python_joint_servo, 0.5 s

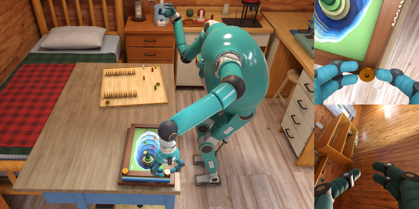R joints 45 24 67 114 -56 83 96, 381 -382 1189, 40 73 56, -88 12 47, 20, tips 0 -20 145, 12 18 147, -12 18 147. L joints 37 112 -45 65 -57 75 163, 352 712 903, -1 0 -100, -97 -23 1, 26, tips 0 22 130, 12 -21 130, -12 -21 130. Torso joints 414. Base. Camera 375 1360 1765, 2 -78 -62, -100 -3 0
right.servo_j([0.778, 0.413, 1.162, 1.997, -0.981, 1.455, 1.679])
right.gripper.move(0.020)
right.move_thumb(0.000, -0.020, 0.145)
right.move_index(0.012, 0.018, 0.147)
right.move_middle(-0.012, 0.018, 0.147)
left.servo_j([0.651, 1.962, -0.781, 1.129, -0.994, 1.301, 2.844])
left.gripper.move(0.026)
left.move_thumb(0.000, 0.022, 0.130)
left.move_index(0.012, -0.021, 0.130)
left.move_middle(-0.012, -0.021, 0.130)
torso.move(0.414)
base.move(0.000, 0.000, 0.000)

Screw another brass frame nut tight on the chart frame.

right.servo_j([0.779, 0.413, 1.161, 1.997, -0.982, 1.455, 1.679])
right.gripper.move(0.021)
left.servo_j([0.657, 1.956, -0.774, 1.120, -1.004, 1.313, 2.844])
left.gripper.move(0.018)
left.move_thumb(0.000, 0.020, 0.129)
left.move_index(0.012, -0.014, 0.130)
left.move_middle(-0.012, -0.014, 0.130)
